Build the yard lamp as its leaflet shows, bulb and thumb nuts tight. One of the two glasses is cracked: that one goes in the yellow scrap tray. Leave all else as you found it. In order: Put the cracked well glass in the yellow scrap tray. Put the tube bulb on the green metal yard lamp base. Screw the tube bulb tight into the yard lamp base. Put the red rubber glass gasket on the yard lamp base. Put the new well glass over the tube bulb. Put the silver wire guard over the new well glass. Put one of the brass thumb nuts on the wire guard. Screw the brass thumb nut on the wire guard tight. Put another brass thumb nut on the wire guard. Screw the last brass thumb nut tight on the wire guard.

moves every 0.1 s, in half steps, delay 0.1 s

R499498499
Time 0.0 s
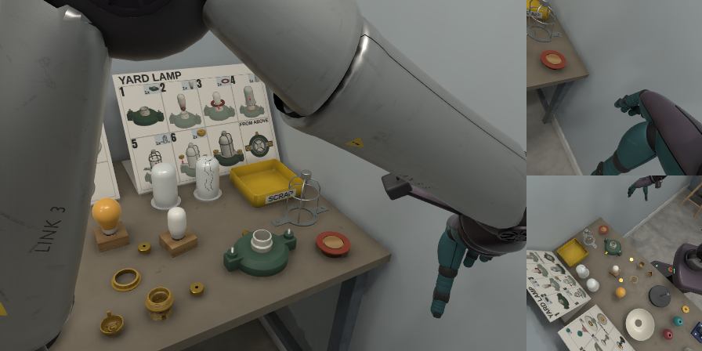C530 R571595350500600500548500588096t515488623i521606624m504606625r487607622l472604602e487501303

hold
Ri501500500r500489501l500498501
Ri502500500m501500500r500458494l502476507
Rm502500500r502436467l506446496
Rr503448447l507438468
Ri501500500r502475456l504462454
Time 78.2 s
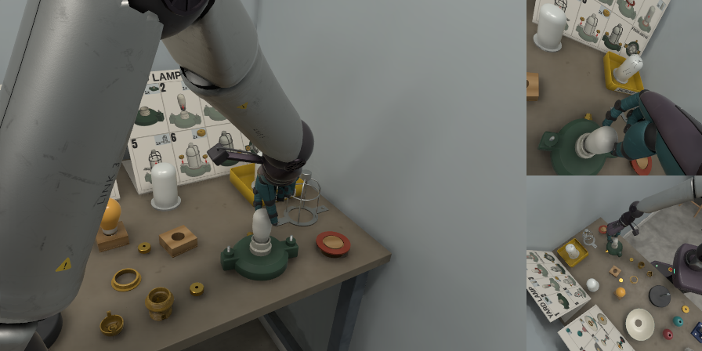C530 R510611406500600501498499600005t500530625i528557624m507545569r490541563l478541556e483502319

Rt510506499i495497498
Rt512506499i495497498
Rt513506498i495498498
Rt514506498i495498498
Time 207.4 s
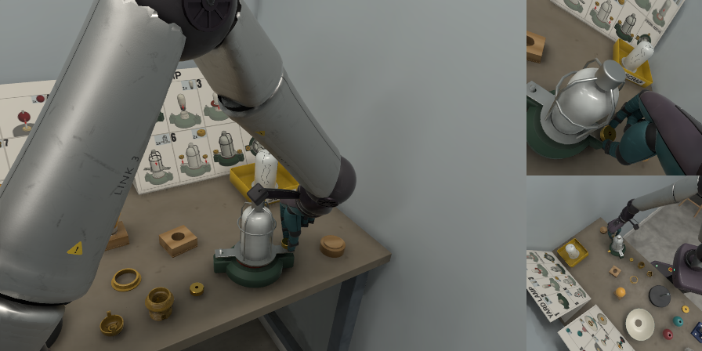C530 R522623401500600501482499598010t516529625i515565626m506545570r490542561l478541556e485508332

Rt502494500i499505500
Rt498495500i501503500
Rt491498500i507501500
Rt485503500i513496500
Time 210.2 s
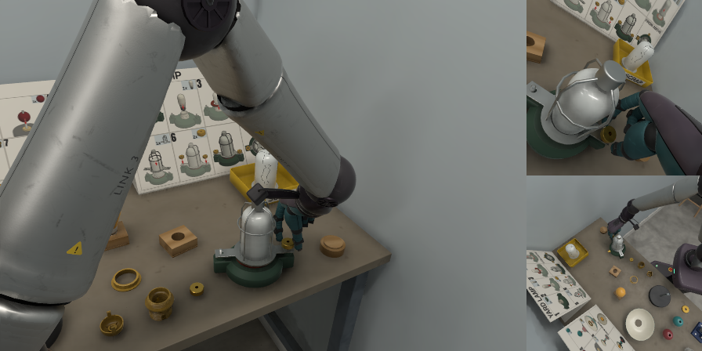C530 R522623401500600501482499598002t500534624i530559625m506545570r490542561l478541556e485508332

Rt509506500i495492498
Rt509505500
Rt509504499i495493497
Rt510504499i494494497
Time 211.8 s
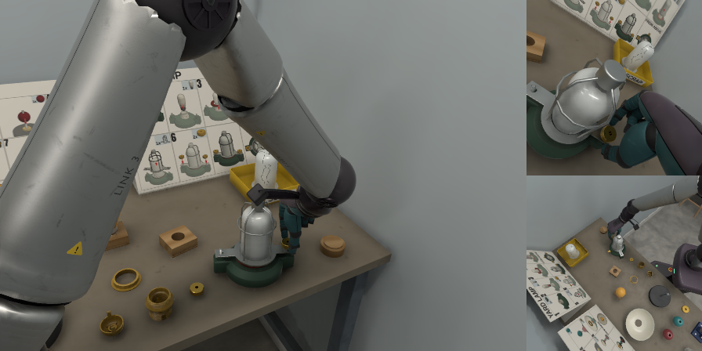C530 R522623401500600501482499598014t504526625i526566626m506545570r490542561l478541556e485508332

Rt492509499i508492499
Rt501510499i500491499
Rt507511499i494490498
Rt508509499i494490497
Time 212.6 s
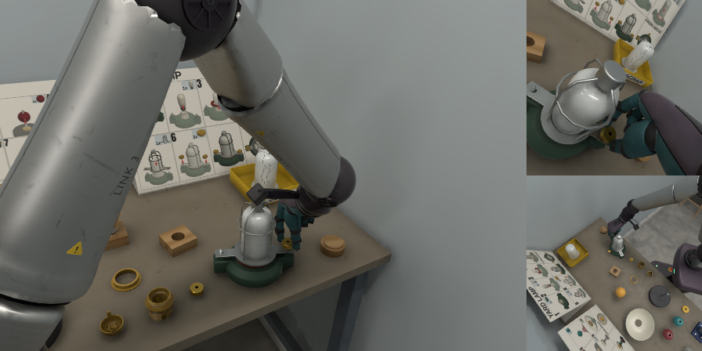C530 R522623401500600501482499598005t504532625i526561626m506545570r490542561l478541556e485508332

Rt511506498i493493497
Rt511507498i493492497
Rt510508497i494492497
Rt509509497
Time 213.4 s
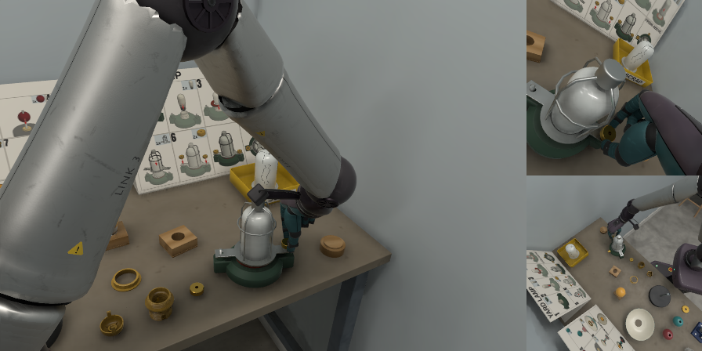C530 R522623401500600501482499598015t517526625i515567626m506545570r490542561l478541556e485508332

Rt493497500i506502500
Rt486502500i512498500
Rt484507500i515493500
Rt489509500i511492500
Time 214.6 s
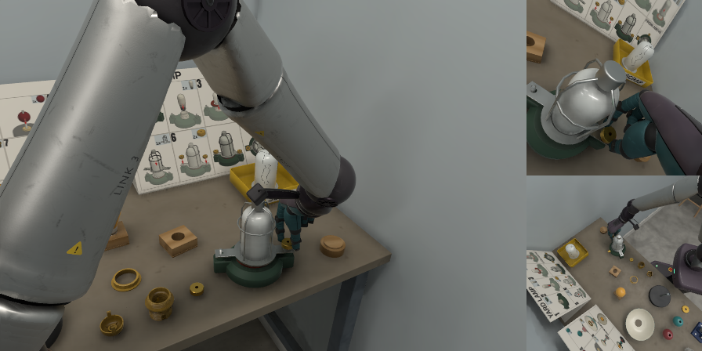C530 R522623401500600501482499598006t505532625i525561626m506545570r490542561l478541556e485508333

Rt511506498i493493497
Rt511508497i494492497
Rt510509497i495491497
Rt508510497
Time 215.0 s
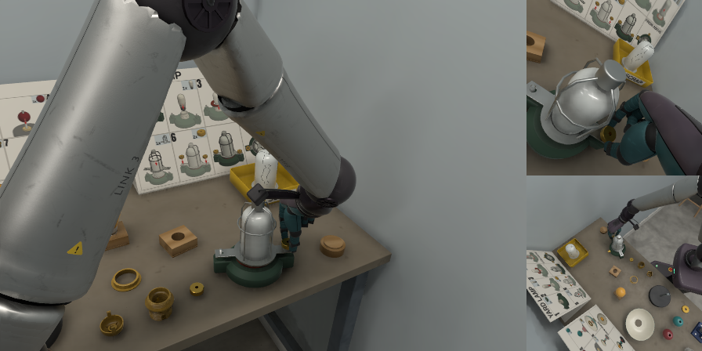C530 R522623401500600501482499598010t513529625i517564626m506545570r490542561l478541556e485508332

Rt504499500i498501500
Rt502496500i499504500
Rt501496500i499505500
Rt496497500i503503500
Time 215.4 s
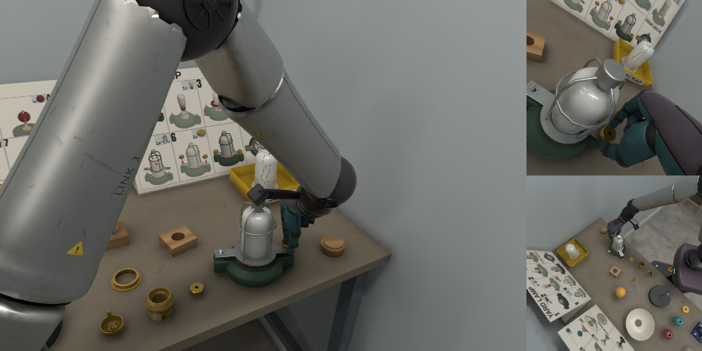C530 R522623401500600501482499598016t516525625i515568626m506545570r490542561l478541556e485508332

Rt489501500i510500500
Rt484505500i515495500
Rt486508500i514493500
Rt493509500i506492499
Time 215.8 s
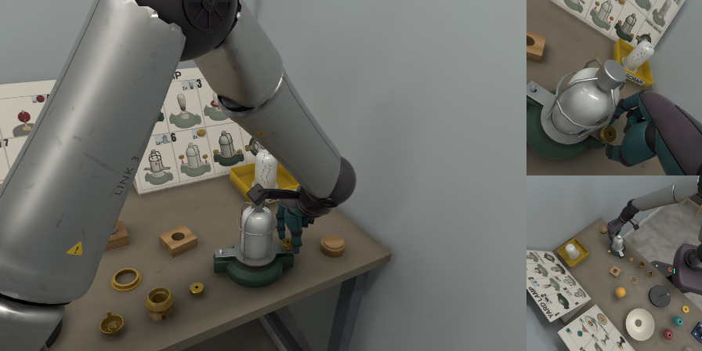C530 R522623401500600501482499598011t501528625i529564626m506545570r490542561l478541556e485508332

Rt502510499i498490498
Rt508511499i494489497
Rt510506500
Ri495493498
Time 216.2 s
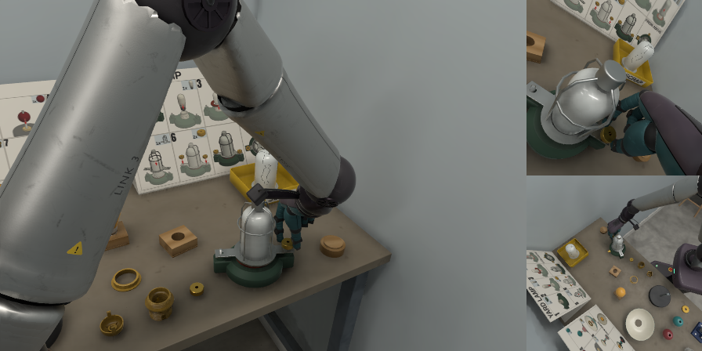C530 R522623401500600501482499598001t502536625i529559625m506545570r490542561l478541556e485508333

Rt509504500i495493498
Rt509504499i494494498
Rt510505498i493493497
Rt511505498i493493497
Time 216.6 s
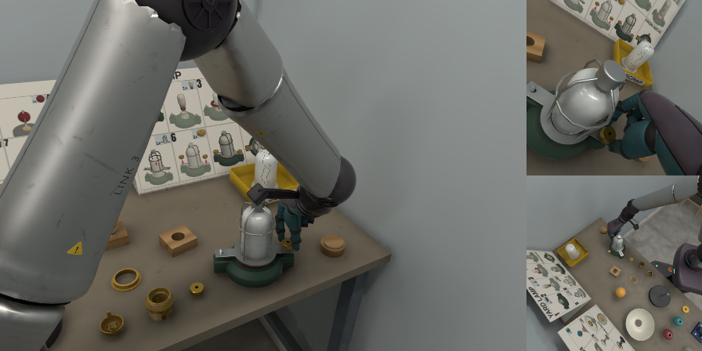C530 R522623401500600501482499598005t505532625i525561626m506545570r490542561l478541556e485508333

Rt511507498i493492497
Rt511508497i494491497
Rt510509497
Rt506499500i498500500
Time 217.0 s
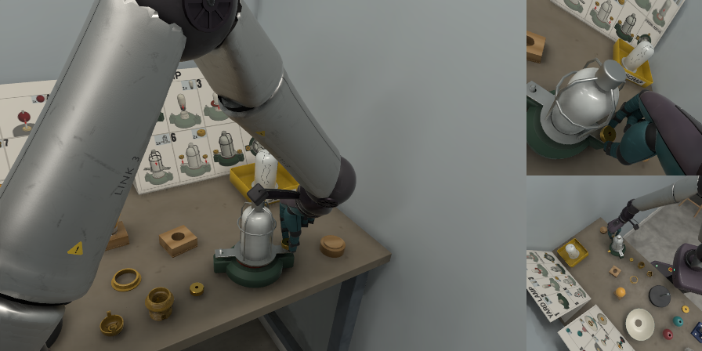C530 R522623401500600501482499598010t515528625i515564626m506545569r490542561l478541556e485508332

Rt503497500i499503500
Rt501495500i499505500
Rt498496500i501504500
Rt491499500i507501500
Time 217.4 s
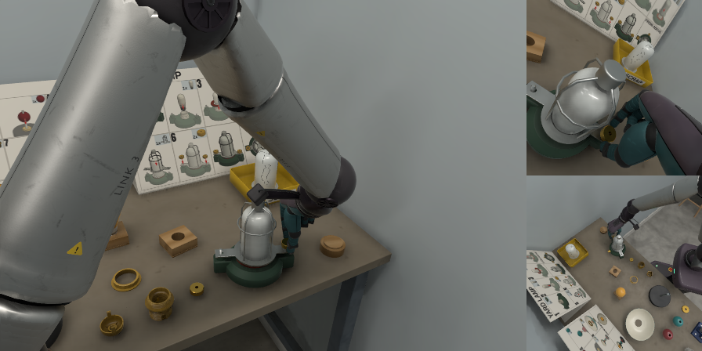C530 R522623401500600501482499598017t515524625i516569626m506545570r490542561l478541556e485508332

Rt485504500i513497500
Rt484508500i515493500
Rt491509499i510492499
Rt500509499i502491498
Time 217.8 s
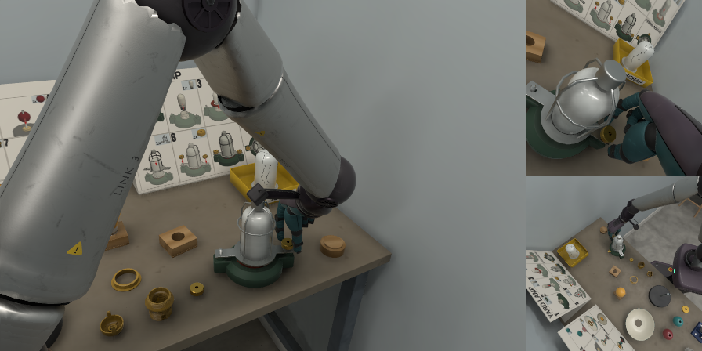C530 R522623401500600501482499598006t499532625i531561626m506545570r490542561l478541556e485508332

Rt506510499i495490498
Rt508510500i493490498
Rt508505500i495493498
Rt508504500i496494498
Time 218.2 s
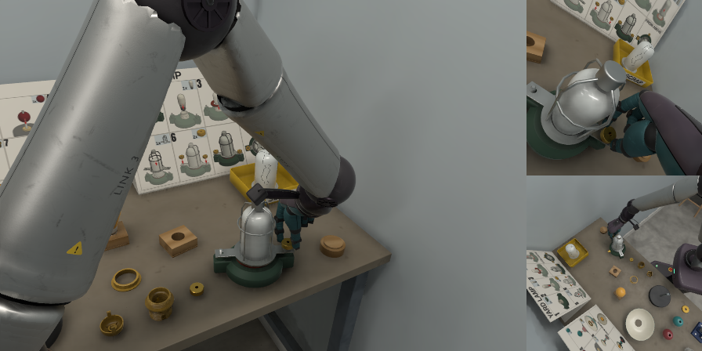C530 R522623401500600501482499598001t503536625i528559626m506545570r490542561l478541556e485508332

Rt509504499i495494497
Rt510504498i494494497
Rt510504498i493494497
Rt511506498i493493497
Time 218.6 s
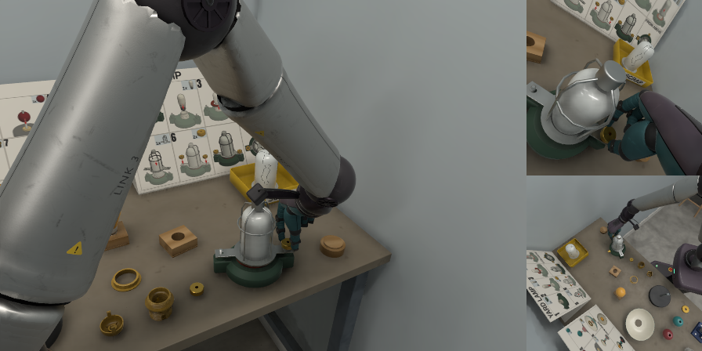C530 R522623401500600501482499598007t508532625i522562626m506545570r490542561l478541556e485508333

Rt510507498i493492497
Rt509508497
Rt507509497
Rt503497500i499502500
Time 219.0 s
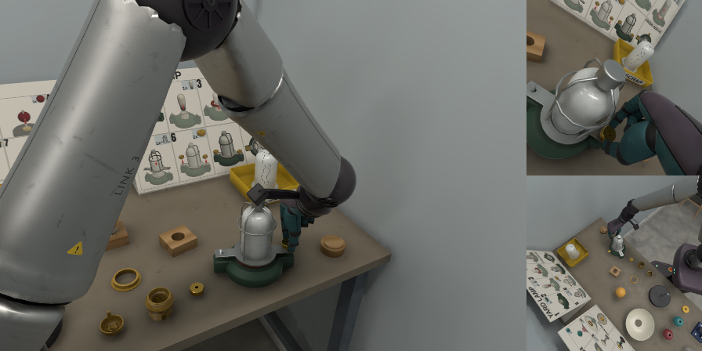C530 R522623401500600501482499598009t515530624i515564625m506545570r490542561l478541556e485508333

Rt502494500i499505500
Rt500494500
R499500499t495497500i505503500
Rt487501500i511499500
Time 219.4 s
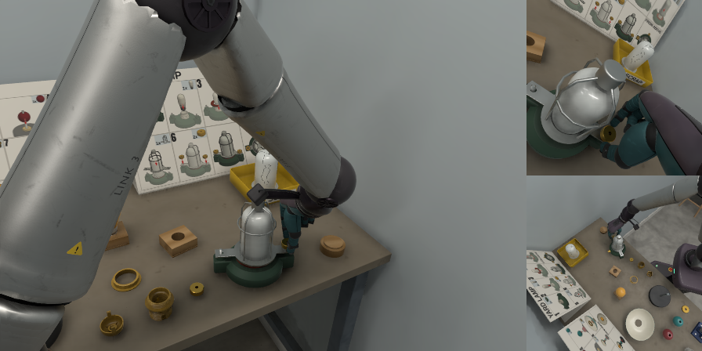C530 R522623401500600501482499598017t515524625i516568625m506545570r490542561l478541556e485508332

Rt484506500i515494500
Rt487508500i511492500
Rt496509500i505491499
Rt504510500i498490499
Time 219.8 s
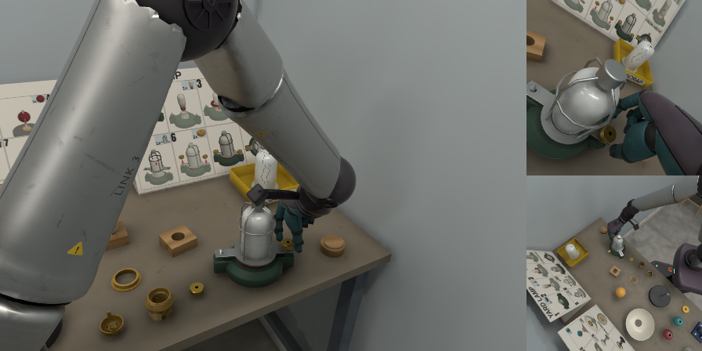C530 R522623401500600501482499598006t499531625i531561625m506545570r490542561l478541556e485508333

Rt508511499i494490497
Rt508506500i494492498
Rt508505500i495493498
Rt509505499i495494497
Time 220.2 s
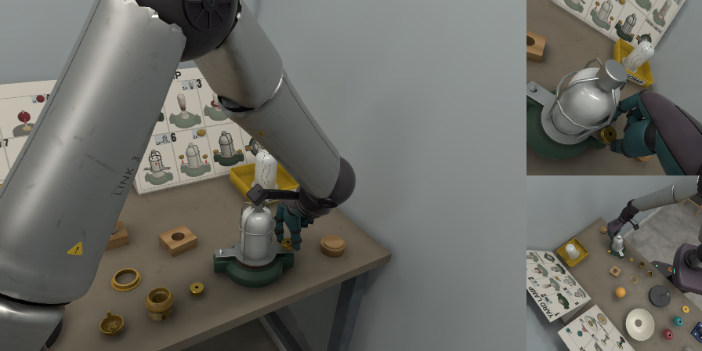C530 R522623401500600501482499598003t503534625i528559626m506545570r490542561l478541556e485508333

Rt510505498i494494497
Rt511505498i493494497
Rt511506498i493493497
Rt511508498i494492497
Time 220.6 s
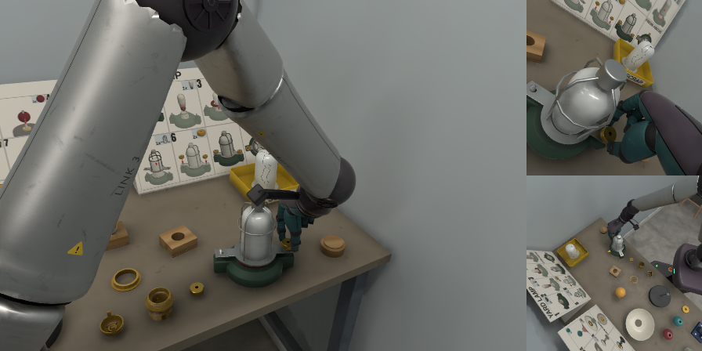C530 R522623401500600501482499598008t508530625i522563626m506545570r490542561l478541556e485508333

Rt510509497i495491497
hold
Rt504500500i497501500
Rt503497500i498504500
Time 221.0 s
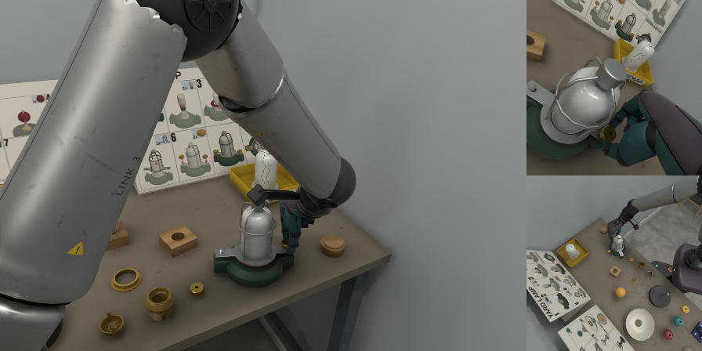C530 R522623401500600501482499598012t515527625i515565626m506545570r490542561l478541556e485508333

Rt502496500i499505500
Rt498497500i502503500
Rt490500500i509500500
Rt484504500i514496500
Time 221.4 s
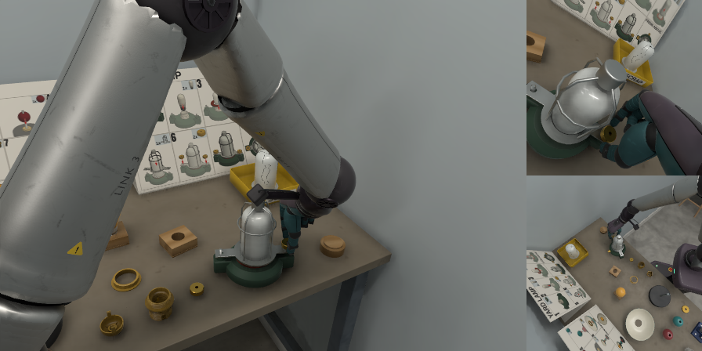C530 R522623401500600501482499598016t510525625i521568626m506545570r490542561l478541556e485508333

Rt484507500i514493500
Rt492508500i508492500
Rt501510500i500491499
Rt508511499i495489498
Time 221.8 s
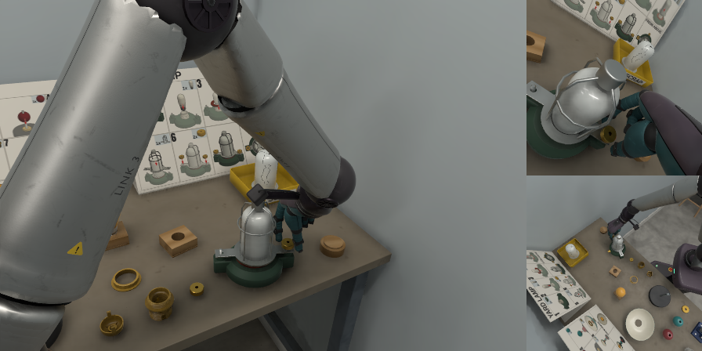C530 R522623401500600501482499598004t499532625i531560626m506545570r490542561l478541556e485508333

Rt509510499i494490497
Rt509505499i495493497
Ri494493497
Rt510504499i494494497
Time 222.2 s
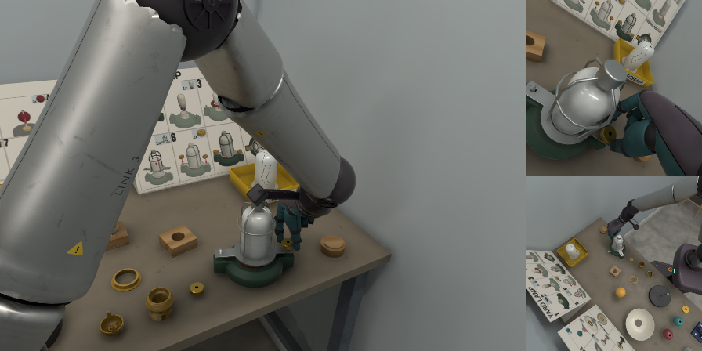C530 R522623401500600501482499598003t503534625i527560626m506545570r490542561l478541556e485508333

Rt510505498i493494497
Rt511506498i493493497
Rt511507498i493492497
Rt511508498i494491497
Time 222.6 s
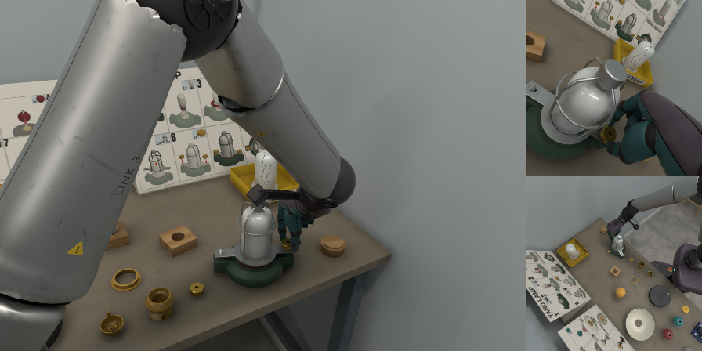C530 R522623401500600501482499598008t509530625i520563626m506545570r490542561l478541556e485508333

hold
Rt508510497
Rt503498500i499502500
Rt502495500i499505500
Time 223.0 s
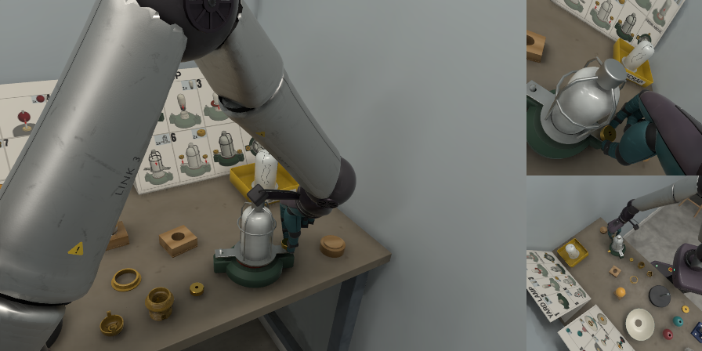C530 R522623401500600501482499598011t516528625i515564626m506545569r490542561l478541556e485508333

Rt499495500i500505500
Rt493498500i506502500
Rt486502500i512498500
Rt484507500i515493500
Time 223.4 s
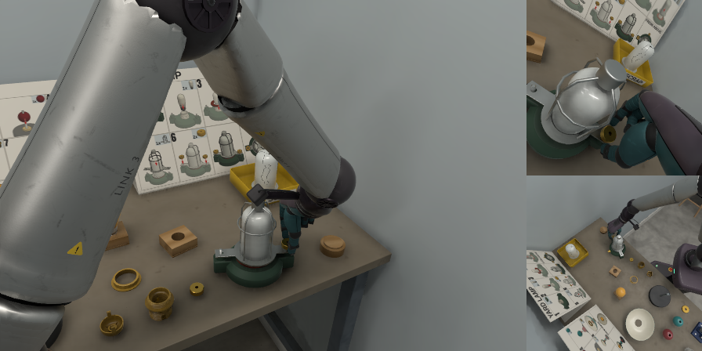C530 R522623401500600501482499598015t507525625i524567626m506545570r490542561l478541556e485508333

Rt489508500i511492500
Rt497509499i503492499
Rt505511499i496490498
Rt508511499i493489497
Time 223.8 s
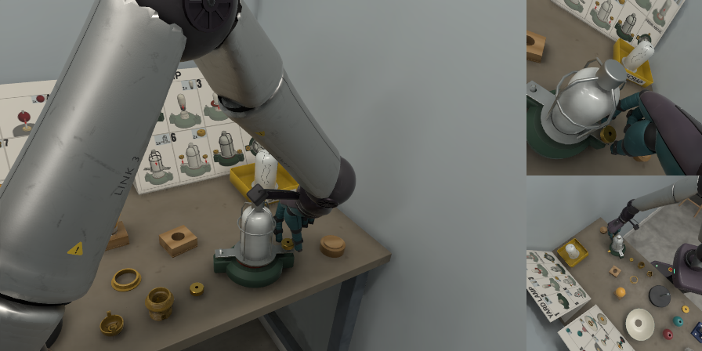C530 R522623401500600501482499598001t501535625i530559625m506545570r490542561l478541556e485508333

Rt509505500i495492498
Ri496494498
Rt508503499i495494497
Rt508503499i494494497
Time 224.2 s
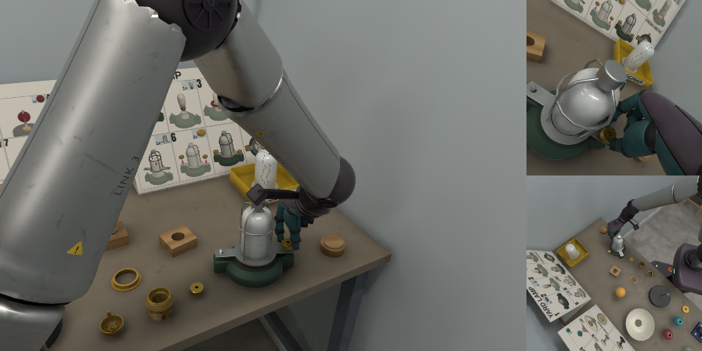C530 R522623401500600501482499598002t504535625i527559626m506545570r490542561l478541556e485508333

Rt510504498i494494497
Rt510504498i494493497
Rt510506498i494493497
Rt509507498i495492497
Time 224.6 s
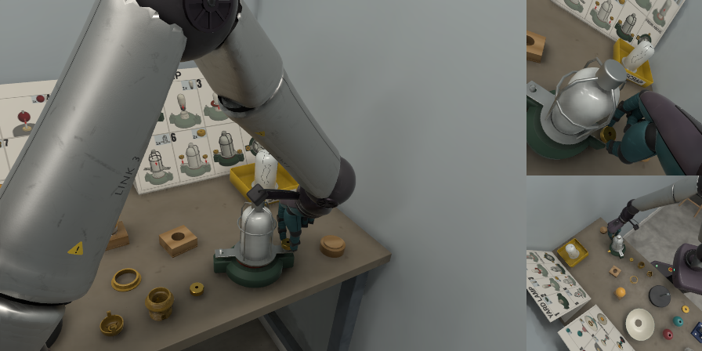C530 R522623401500600501482499598007t510531624i520563626m506545570r490542561l478541556e485508333

Ri497491497
Rt503497500i498501500
Rt501494500i499504500
Rt500493500i500505500
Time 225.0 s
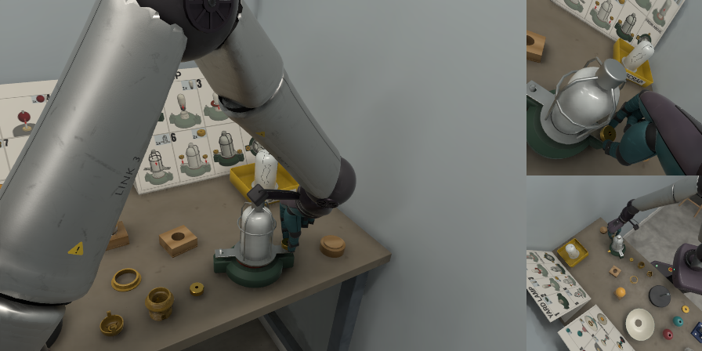C530 R522623401500600501482499598013t514527625i516566626m506545570r490542561l478541556e485508333

Rt496496500i504503500
Rt490501500i509499500
Rt486505500i513495500
Rt488507500i512493500
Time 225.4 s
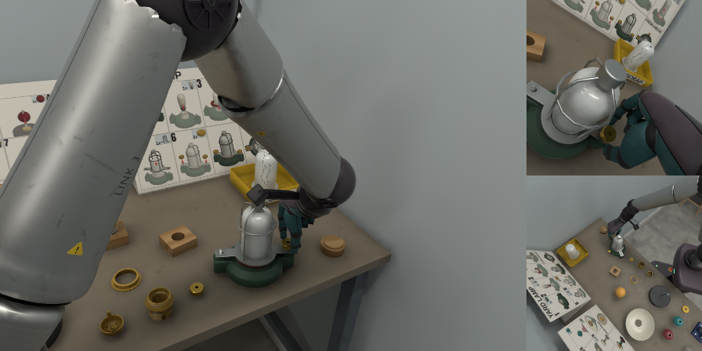C530 R522623401500600501482499598013t502527625i528565626m506545570r490542561l478541556e485508333

Rt495508500i505492500
Rt503510500i498491499
Rt508511499i494489497
Rt509507500i494492498
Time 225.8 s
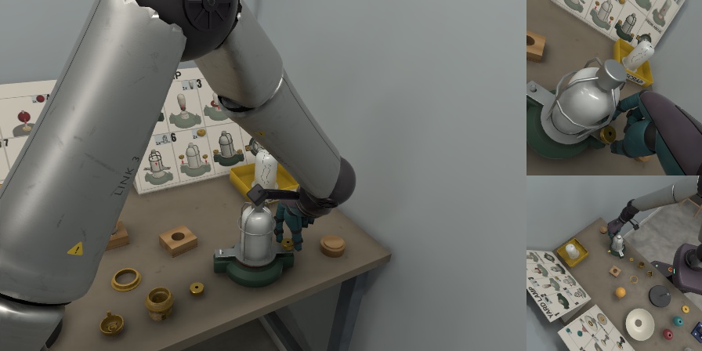C530 R522623401500600501482499598001t501535625i529559626m506545570r490542561l478541556e485508333

Rt508505500
hold
hold
Rt507504499i497493497
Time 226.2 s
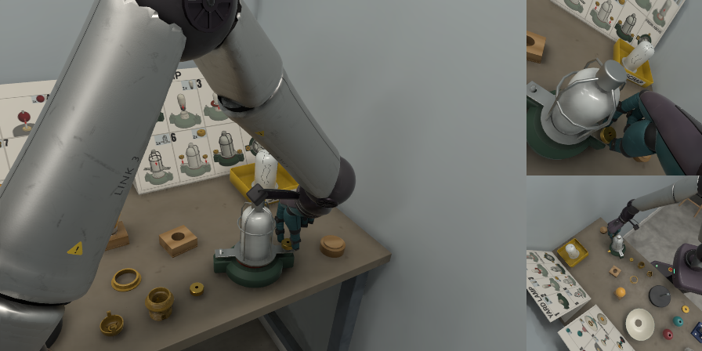C530 R522623401500600501482499598002t504535625i527559626m506545570r490542561l478541556e485508333

Ri496493497
hold
hold
Rt506505499
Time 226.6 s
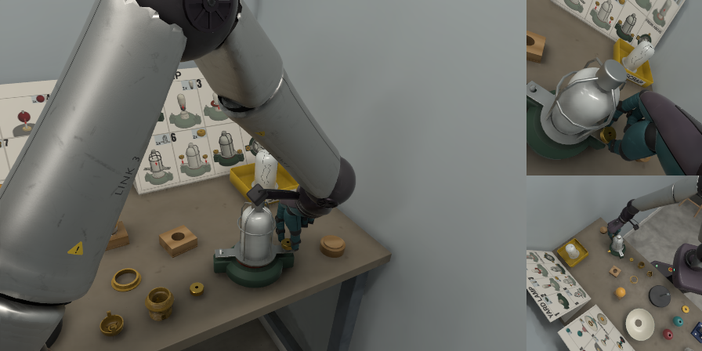C530 R522623401500600501482499598004t505534625i526561626m506545570r490542561l478541556e485508333

Rt504507499i497491497
Rt502503499i499495498
Rt498497500i502501499
Rt496495500i503504500
Rt499494500i500504500
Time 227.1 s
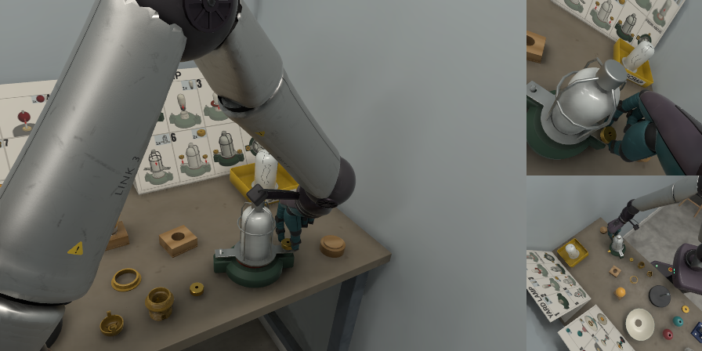C530 R522623401500600501482499598005t504533624i527562625m506545570r490542561l478541556e485508333

Rt504493500i495505500
Rt510494500i490505500
Rt512496500i489504500
Rt499501500i501500500
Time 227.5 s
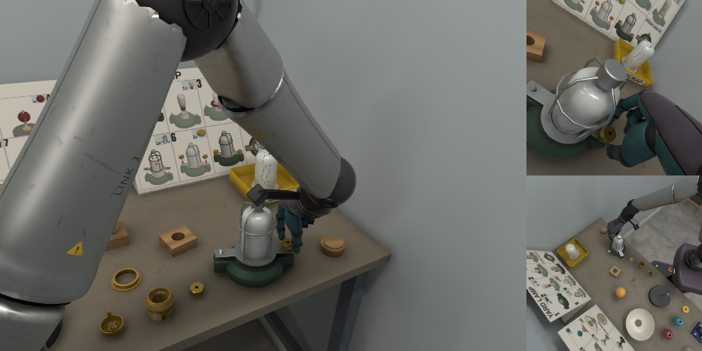C530 R522623401500600501482499598016t509525625i521568626m506545570r490542561l478541556e485508333

Rt502500500i498501500m500499503r500499503l500500501
Rt503500500i497501500m500499505r500498504l501498503
hold
R499500499t503499500r500500502l501499503
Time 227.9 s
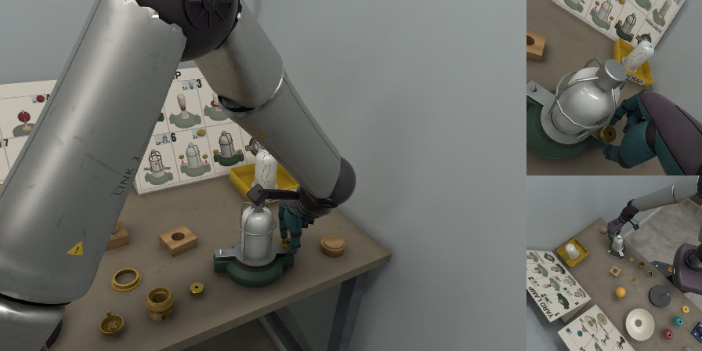C530 R522623401500600501482499598016t514525625i517569626m506544573r490541564l479540558e485508333

R500502500499500501500r500500501
R499504501l500500501
R499506501
hold
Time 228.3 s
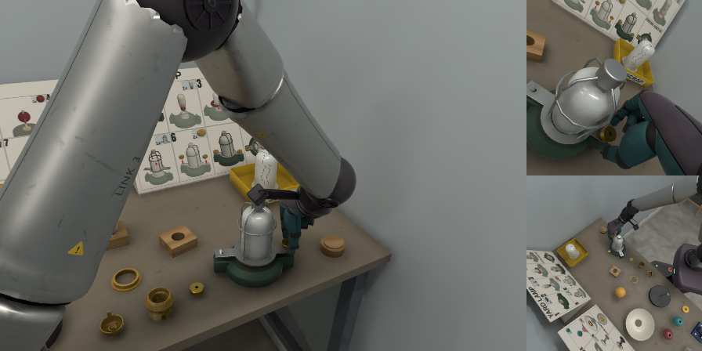C530 R522624401500600500482500598017t515524625i515570626m506544574r490540566l479539560e486509333

hold
hold
Rt500503500i500497500
Rt500506500i500494500
Ri500494500
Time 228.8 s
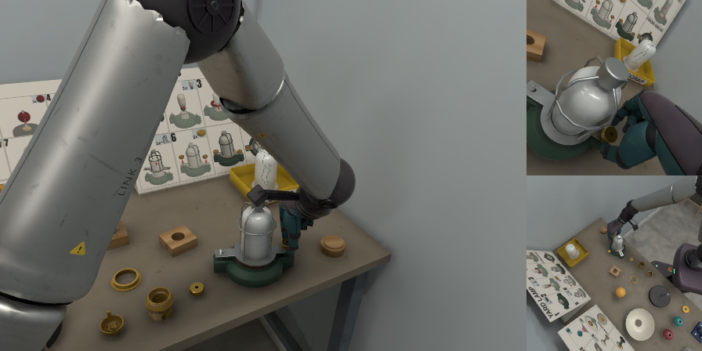C530 R522624401500600500482500598015t515526625i515567626m506544574r490540566l479539560e486509333

Rt500501500i500494500
Ri500494500
Rt500505499i500496499
Rt501511498i501493498m500500498r500500498l500500498
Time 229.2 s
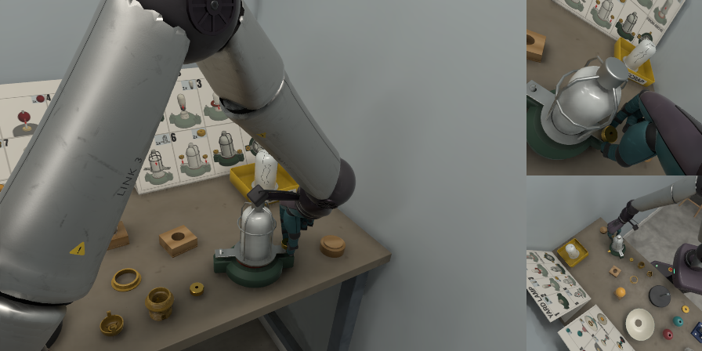C530 R522624402500600500482500598013t515525625i515563626m506544574r490540566l479539560e486509333

Rt501513497i501492497m500500497r500500497l501500497
hold
Rt501511497m500500497r500500497l501501497
Rm500500497r500500497
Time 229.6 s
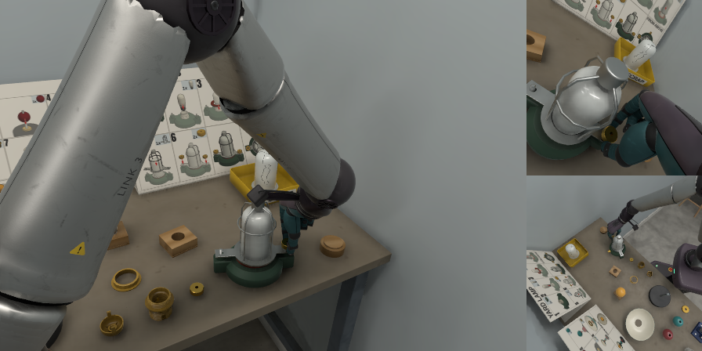C530 R522624401500600500482500598011t515527625i515563626m506544571r490540563l479539557e486509333

Rm500500497l500500498
Rm500500497r500500497l500500498
hold
Rm500500497r500501497l500501498
hold
Rm500500497l500501498
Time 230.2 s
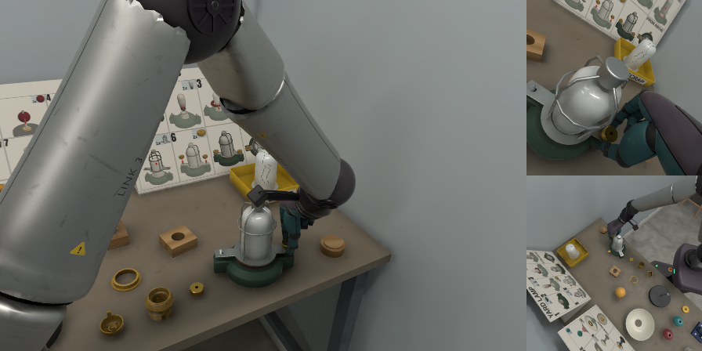C530 R522624401500600500482500598011t515527625i515563626m507544566r491541558l479540553e486509333

Rm500500497r499501498
hold
hold
Rm500501499r500502499l500501499
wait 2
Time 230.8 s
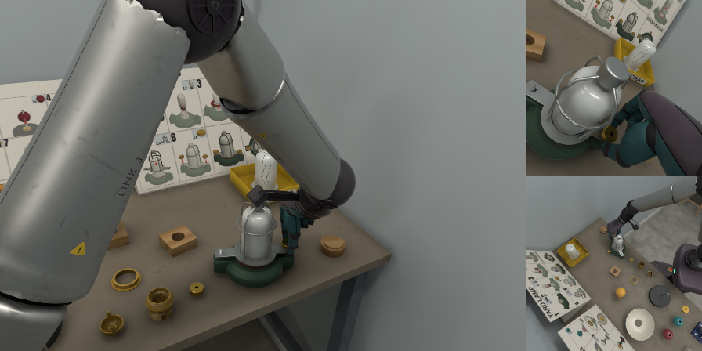C530 R522624401500600500482500598012t515527625i515563626m507545563r490543556l478542551e486509333

Rt500507498i501493498m500500501r500499501l500499501
Rt500498500i500503500m500499502r500499502l500499502
Rt500495500i501505500m500499503r500499503
Rt495497500i505504500m500499503l501500502
Rt489501500i511500500m500500503r500499502l501500502
Rt485506500i514495500
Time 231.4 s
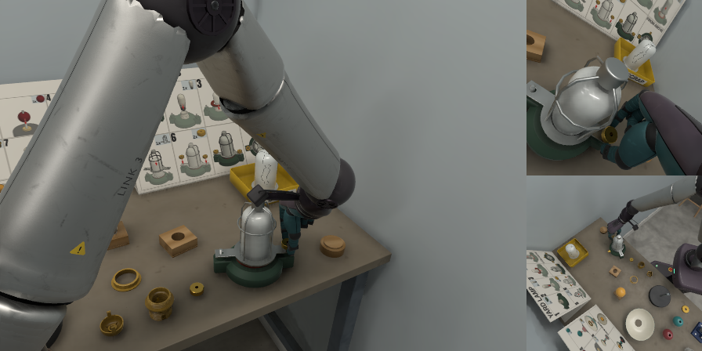C530 R522624402500600500482500598017t512523625i518567626m507544566r490542559l478541553e486509333

Rt487507500i512493500m500500502r500500502
Rt495508500i504492500l500500501
Rt503510500i497490499r500500501
Rt508511499i493489497m500500501
